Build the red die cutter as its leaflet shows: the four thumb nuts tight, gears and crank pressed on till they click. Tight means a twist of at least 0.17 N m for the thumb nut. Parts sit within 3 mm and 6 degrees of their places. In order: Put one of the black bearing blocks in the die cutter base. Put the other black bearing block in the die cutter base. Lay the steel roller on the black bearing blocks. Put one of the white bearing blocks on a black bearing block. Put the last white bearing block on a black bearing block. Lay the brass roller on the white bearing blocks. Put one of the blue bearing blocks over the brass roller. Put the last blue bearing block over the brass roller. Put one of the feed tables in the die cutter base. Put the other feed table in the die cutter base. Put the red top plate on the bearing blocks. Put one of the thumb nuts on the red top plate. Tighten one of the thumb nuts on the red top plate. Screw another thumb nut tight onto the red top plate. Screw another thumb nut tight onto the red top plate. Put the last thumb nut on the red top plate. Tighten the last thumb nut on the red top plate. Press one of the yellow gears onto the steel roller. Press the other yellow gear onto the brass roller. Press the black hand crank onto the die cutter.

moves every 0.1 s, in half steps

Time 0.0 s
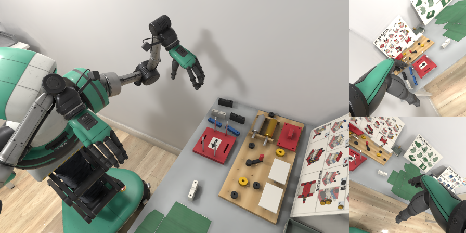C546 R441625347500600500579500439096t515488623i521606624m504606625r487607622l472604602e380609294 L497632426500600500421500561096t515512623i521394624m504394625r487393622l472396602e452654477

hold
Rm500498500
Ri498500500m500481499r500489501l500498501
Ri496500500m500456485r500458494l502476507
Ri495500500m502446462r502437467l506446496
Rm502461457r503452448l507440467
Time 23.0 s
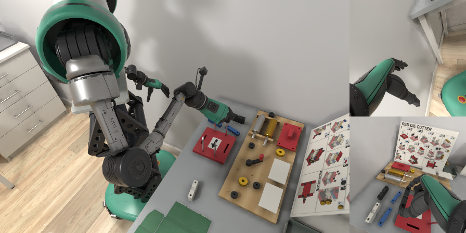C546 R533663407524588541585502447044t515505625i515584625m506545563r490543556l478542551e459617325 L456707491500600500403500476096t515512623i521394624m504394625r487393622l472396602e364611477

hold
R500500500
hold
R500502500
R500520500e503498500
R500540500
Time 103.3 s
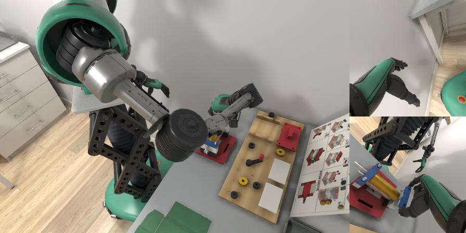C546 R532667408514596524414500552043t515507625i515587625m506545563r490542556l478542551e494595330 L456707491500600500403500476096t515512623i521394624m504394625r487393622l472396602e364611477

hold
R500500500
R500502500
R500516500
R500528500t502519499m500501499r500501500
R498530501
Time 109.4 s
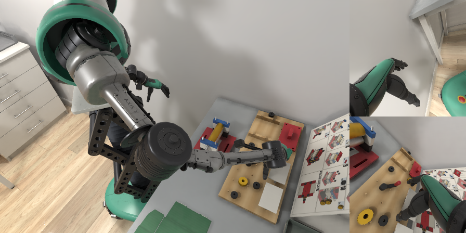C546 R568679359507600495552500585096t515491624i524602625m506602625r490540566l479539560e485590316 L456707491500600500403500476096t515512623i521394624m504394625r487393622l472396602e364611477

R500524500
R501516502
hold
R500500500
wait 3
R502500503
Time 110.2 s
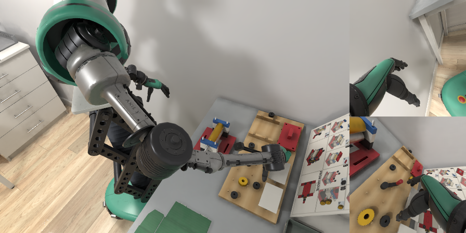C546 R568682359507600495552500585095t515492624i524602626m506602625r490540566l479539560e486592318 L456707491500600500403500476096t515512623i521394624m504394625r487393622l472396602e364611477

R504500502
R508498497e507496505
R512498493502500499500e508498507
R515500490
R517500489
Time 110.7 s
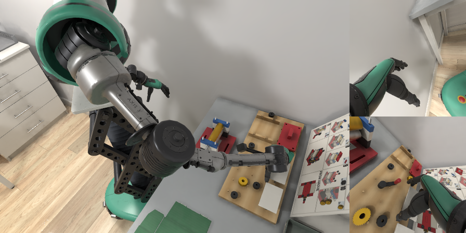C546 R571682358508600496552500586095t515492624i524602626m506602625r490540566l479539560e487593320 L456707491500600500403500476096t515512623i521394624m504394625r487393622l472396602e364611477

R520498489
R517500492
R511500494
R505498496
hold
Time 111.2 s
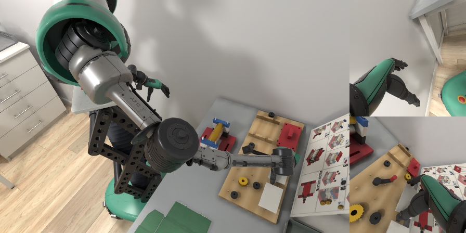C546 R574682356508600496552499586095t515492624i524602626m506602625r490540566l479539560e489594323 L456707491500600500403500476096t515512623i521394624m504394625r487393622l472396602e364611477

R500500500
hold
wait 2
R500500500501500502500t500507501i500497500m500494501
hold
Ri500497499m500495500
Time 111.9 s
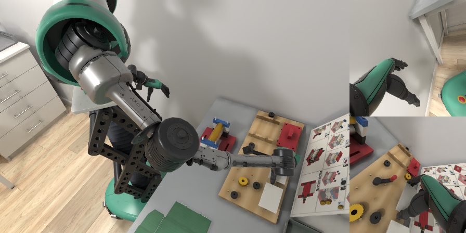C546 R574682355507600497552499585088t515495624i524599626m506598626r490540566l479539560e489594323 L456707491500600500403500476096t515512623i521394624m504394625r487393622l472396602e364611477

R500498500499500498500t500499500i500496500m500501500
Rt500501500i500501500m501500500
Rt500508501i500499501m500497500l500500499
Rt500514502i500495501m500494500r500500497l501500497
Rt500516502i499492501m500492500
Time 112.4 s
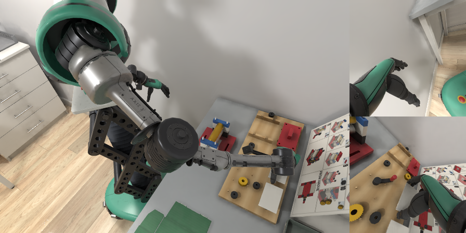C546 R574682355508600496552500585086t515497625i524598626m506598625r490540565l479539559e489594323 L456707491500600500403500476096t515512623i521394624m504394625r487393622l472396602e364611477

Rr500500497l501500497
Rm500492500r500500497l501500497
R501496502i500493501
R501492502r500500497l500500498
R500488500
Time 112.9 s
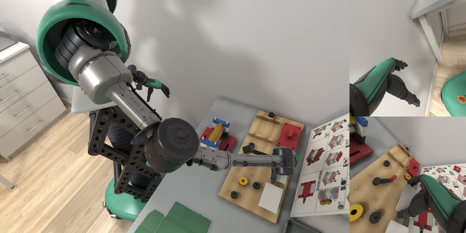C546 R574681355508600496552500586085t515497625i524597626m506597625r490539560l479539554e489593322 L456707491500600500403500476096t515512623i521394624m504394625r487393622l472396602e364611477

R500484500r500501497l500501498
R501480502
R501480502
R498488501t501515501r500501499l500501499
hold
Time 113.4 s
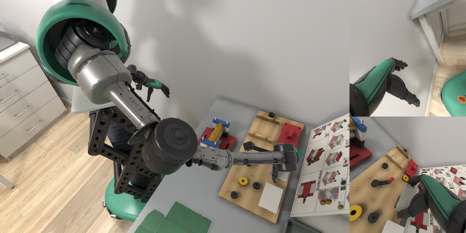C546 R574677356508600496552499586085t515497625i524597626m506597625r490540557l479540552e488591320 L456707491500600500403500476096t515512623i521394624m504394625r487393622l472396602e364611477

hold
Rr499501499l500501499
R500496500
R495484504
R489470506r500502499
R475454517
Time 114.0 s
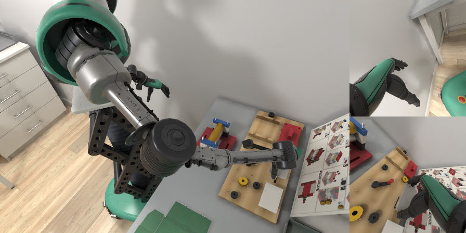C546 R573674356508600496552499585085t515497625i524597625m506597625r490542556l478542551e487589318 L456707491500600500403500476096t515512623i521394624m504394625r487393622l472396602e364611477

R460440529
R443430540
R430428550500500500500
R421432558
R414438563
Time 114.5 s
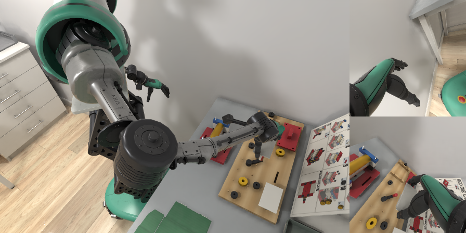C546 R558656368509600495552499585085t515497625i524597625m506597625r490543556l478542551e479576306 L456707491500600500403500476096t515512623i521394624m504394625r487393622l472396602e364611477

R410448566
R407458569500500500500
R405472570
R405484570502500499500
R408504568
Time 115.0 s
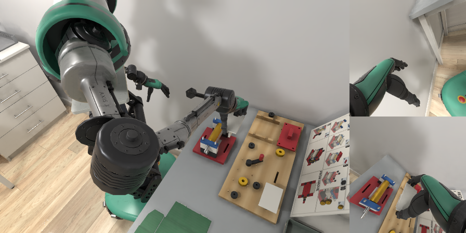C546 R533647387510599495552499585085t515497625i524597625m506597625r490543556l478542551e473571302 L456707491500600500403500476096t515512623i521394624m504394625r487393622l472396602e364611477

R414524563
R427546555e516538518
R438562547
R455572536
R466582524
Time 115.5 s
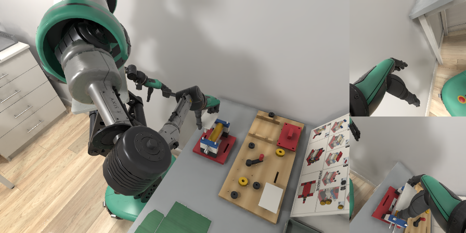C546 R514660401510599496552499585085t515497625i524597625m506597625r490543556l478542551e476582306 L456707491500600500403500476096t515512623i521394624m504394625r487393622l472396602e364611477

R478576515
R488564507
R497548502
R498532501
R500516500
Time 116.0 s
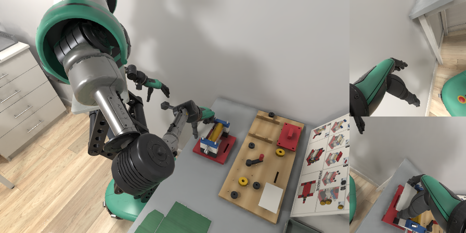C546 R511676404510599496552498585085t515497625i524597625m506597625r490543556l478542551e476591310 L456707491500600500403500476096t515512623i521394624m504394625r487393622l472396602e364611477

R500504500
hold
hold
R500500500500498497500
R499504498
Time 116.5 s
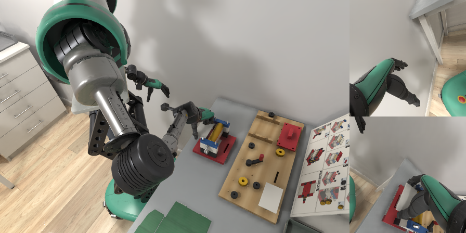C546 R511677404511599496551498586085t515497625i524597625m506597625r490543556l478542551e476591311 L456707491500600500403500476096t515512623i521394624m504394625r487393622l472396602e364611477

R499512498
R500520500
R500514500
hold
R500500500
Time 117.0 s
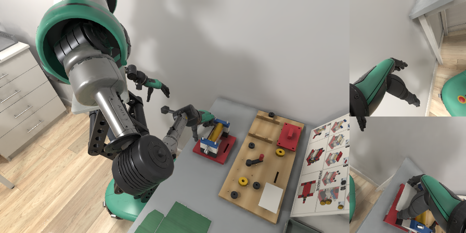C546 R511679404511599496551498586085t515497625i524597625m506597625r490543556l478542551e475593311 L456707491500600500403500476096t515512623i521394624m504394625r487393622l472396602e364611477

Rt499515501
hold
R500506500
R500512500
R500510500
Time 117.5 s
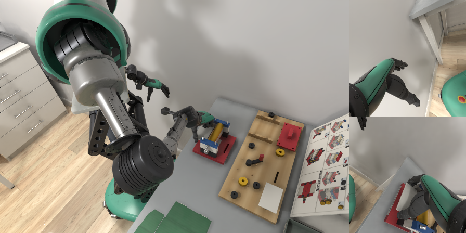C546 R511681404511599496551498586085t514497624i524597626m506597625r490543556l478542551e475594312 L456707491500600500403500476096t515512623i521394624m504394625r487393622l472396602e364611477

hold
R500500500499500498500
hold
Rt501515502
Rt501511501i500495501m500494500
Rt500504500i500498500m500498500
Rt500499500i500501500m500501500
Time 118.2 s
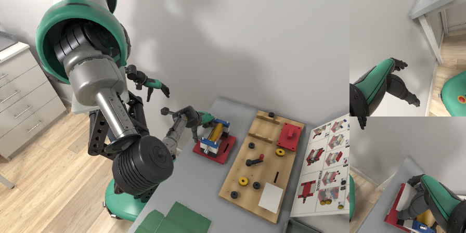C546 R511681404512599496551498586087t515496624i524598625m506598625r490543556l478542551e475594312 L456707491500600500403500476096t515512623i521394624m504394625r487393622l472396602e364611477

Ri500501500m500501500
Rt500499500i500502500m500502500
Rt500498500i500502500m500503500
R500500500t500497500i500503500m500503500
Ri500501500r500499502l500499501
R500500500r500498504l500498504
Rr500497505l500499503
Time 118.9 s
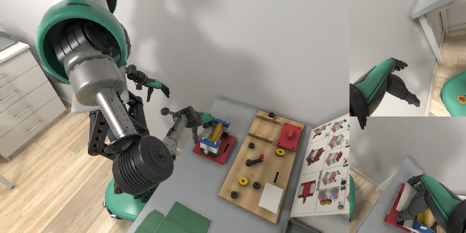C546 R511681404512599496551498586095t514491624i524601625m507602625r490541559l478540553e475594312 L456707491500600500403500476096t515512623i521394624m504394625r487393622l472396602e364611477

R500498500i500501500r500499506l501499505
R500484500
R500468497r500500504l500500503
R499458488l500500502
R497452474r500500502
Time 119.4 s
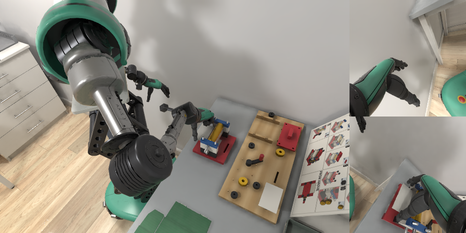C546 R511674402512599496551498586095t514491624i524602625m507602625r490540565l478540558e475591310 L456707491500600500403500476096t515512623i521394624m504394625r487393622l472396602e364611477

R500446449501500502500r500500501
R507444425l501500501
R522448406500500503500
R537456395
R547466399500500503500
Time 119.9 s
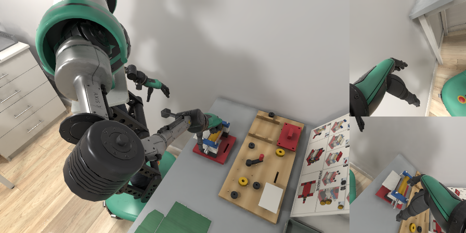C546 R516661379510599496551498586095t514491624i524602625m507602625r490540566l479539559e467568299 L456707491500600500403500476096t515512623i521394624m504394625r487393622l472396602e364611477

R552476405
R559488413
R565496418500500503500
R569502420
R578508418
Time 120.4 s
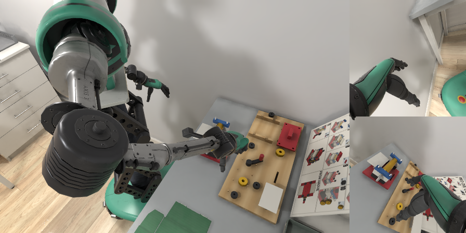C546 R533659355509600496551499586095t514491624i524602625m507602625r490540566l479539559e463560297 L456707491500600500403500476096t515512623i521394624m504394625r487393622l472396602e364611477

R588516418
R594526418
R594532426498502501500
R589538435498502501500
R579542445e551560539
